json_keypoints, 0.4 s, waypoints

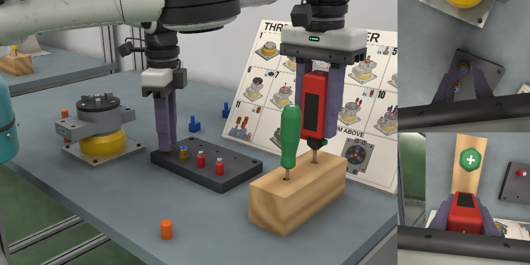R 576 -336 138, 0 0 -100, -25 97 -1, 42. L 428 -56 47, 0 0 -100, 71 70 0, 31. Base. Camera 52 -853 414, 46 81 -37, 86 -50 -3
{"right": {"points": [576.1, -335.1, 258.2, 584.2, -365.6, 138.4, 568.6, -305.7, 138.1]}, "left": {"points": [427.8, -56.3, 167.1, 446.5, -38.4, 47.2, 410.4, -74.1, 47.0]}, "base": [0.0, 0.0, 0.000]}

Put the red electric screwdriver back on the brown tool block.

{"right": {"points": [575.5, -335.1, 255.1, 581.5, -360.9, 135.2, 568.5, -310.8, 135.0]}, "left": {"points": [427.5, -55.9, 168.3, 446.0, -38.2, 48.4, 410.0, -74.0, 48.3]}, "base": [-0.1, 0.0, 0.000]}
